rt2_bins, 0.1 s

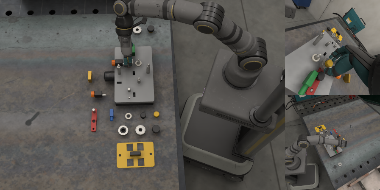R 504 140 89, 0 0 -100, -35 94 0, 34, tips 13 15 105, 20 62 106, 5 62 106. Base. Camera 216 764 1215, 14 -40 -91, -93 -36 1

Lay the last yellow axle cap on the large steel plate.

0 128 128 128 128 128 128 159 128 128 128 128 128 128 128 128 128 128 128 128
